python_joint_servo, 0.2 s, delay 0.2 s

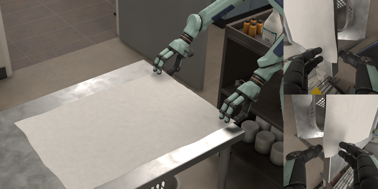R joints 55 55 33 84 -4 34 -101, 703 -423 0, 50 49 -71, 51 50 70, 50, tips 0 -37 177, 15 35 178, -15 36 178. L joints -86 76 -24 107 -46 51 129, 384 -102 1, 50 50 -71, -50 -50 -71, 50, tips 0 37 177, 15 -36 178, -15 -35 178. Torso joints 584. Camera 483 1478 1191, 14 -81 -57, -99 -17 0
right.servo_j([0.957, 0.959, 0.573, 1.465, -0.066, 0.588, -1.769])
right.gripper.move(0.050)
right.move_thumb(0.000, -0.037, 0.177)
right.move_index(0.015, 0.035, 0.178)
right.move_middle(-0.015, 0.036, 0.178)
left.servo_j([-1.502, 1.332, -0.417, 1.868, -0.796, 0.895, 2.251])
left.gripper.move(0.050)
left.move_thumb(0.000, 0.037, 0.177)
left.move_index(0.015, -0.036, 0.178)
left.move_middle(-0.015, -0.035, 0.178)
torso.move(0.584)

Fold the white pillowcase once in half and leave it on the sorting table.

right.servo_j([0.946, 0.927, 0.579, 1.475, -0.062, 0.602, -1.750])
right.move_thumb(0.000, -0.036, 0.176)
right.move_index(0.015, 0.036, 0.178)
left.servo_j([-1.503, 1.287, -0.431, 1.889, -0.803, 0.912, 2.219])
left.gripper.move(0.049)
